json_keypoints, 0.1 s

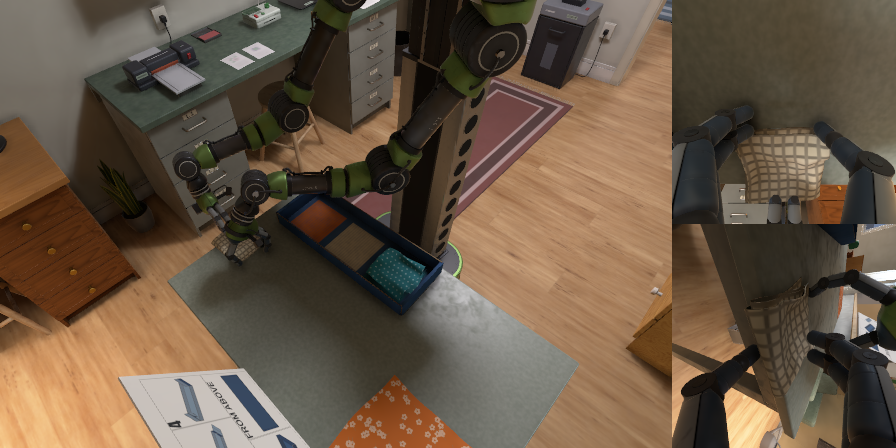R 619 -155 11, 2 87 -50, 2 50 87, 50, tips 0 -34 145, 12 33 146, -12 33 146. L 613 -39 17, 0 0 -100, 100 -2 0, 66, tips 0 42 145, 12 -41 147, -12 -41 147. Base. Camera 828 678 950, -38 -52 -77, -75 65 -7
{"right": {"points": [616.8, -259.1, 70.8, 618.8, -172.2, -19.0, 620.1, -137.6, 41.5], "thumb": [0.0, -33.9, 145.4], "index": [11.5, 33.0, 146.4], "middle": [-11.5, 32.9, 146.5]}, "left": {"points": [612.7, -38.5, 136.9, 655.7, -39.7, 17.0, 570.0, -37.6, 16.9], "thumb": [0.0, 41.8, 145.1], "index": [11.5, -41.1, 146.7], "middle": [-11.5, -41.1, 146.7]}, "base": [0.0, 0.0, 0.000]}

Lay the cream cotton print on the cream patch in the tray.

{"right": {"points": [616.7, -258.5, 80.7, 619.5, -172.6, -10.0, 620.3, -137.2, 50.7], "thumb": [0.0, -34.2, 145.4], "index": [11.5, 33.4, 146.4], "middle": [-11.5, 33.2, 146.5]}, "left": {"points": [612.7, -38.4, 136.7, 655.8, -39.7, 16.8, 570.0, -37.6, 16.7], "thumb": [0.0, 41.6, 145.1], "index": [11.5, -40.8, 147.0]}, "base": [0.0, 0.2, 0.000]}
